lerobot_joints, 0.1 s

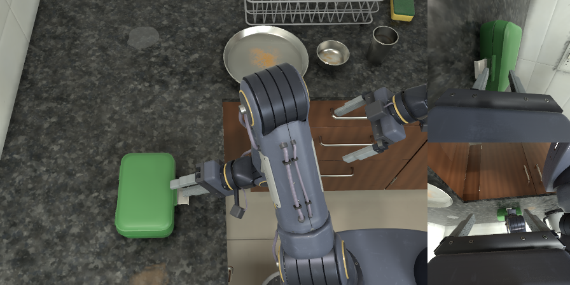R joints 15 36 63 115 -27 34 -32, 349 90 207, 0 67 -74, -100 0 0, 110. L joints -2 34 -24 138 -106 66 84, 281 464 76, 0 88 -48, 0 48 88, 45. Torso joints 516. Camera -144 393 1055, 49 -1 -87, -2 -100 0
{"right_j1.pos": 15.4, "right_j2.pos": 36.5, "right_j3.pos": 62.7, "right_j4.pos": 114.7, "right_j5.pos": -26.7, "right_j6.pos": 34.2, "right_j7.pos": -31.6, "right_grip.pos": 100, "left_j1.pos": -2.0, "left_j2.pos": 33.6, "left_j3.pos": -24.1, "left_j4.pos": 138.3, "left_j5.pos": -105.6, "left_j6.pos": 65.7, "left_j7.pos": 83.9, "left_grip.pos": 41, "t1.pos": 515.7}

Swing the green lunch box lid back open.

{"right_j1.pos": 15.3, "right_j2.pos": 36.5, "right_j3.pos": 62.7, "right_j4.pos": 114.7, "right_j5.pos": -26.7, "right_j6.pos": 34.2, "right_j7.pos": -31.5, "right_grip.pos": 100, "left_j1.pos": -1.7, "left_j2.pos": 34.4, "left_j3.pos": -24.2, "left_j4.pos": 138.1, "left_j5.pos": -106.0, "left_j6.pos": 65.9, "left_j7.pos": 84.7, "left_grip.pos": 41, "t1.pos": 515.7}
